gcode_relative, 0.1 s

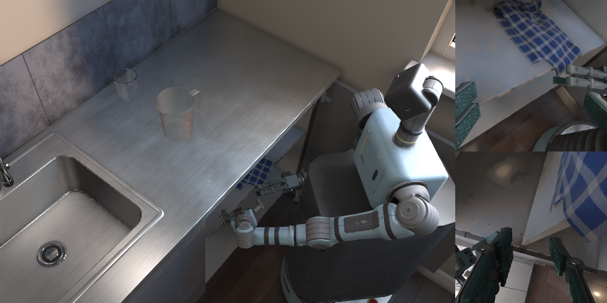R 351 -212 551, 98 17 -5, 1 -34 -94, 47. L 453 -102 622, -11 -82 -57, -92 -13 36, 120. Camera 675 782 2090, -11 -61 -78, -99 13 4

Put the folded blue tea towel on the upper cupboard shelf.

T1 G91 G1 X-2.3 Y-2.5 Z-4.8 A4.0 B0.7 C-0.1 S46.9
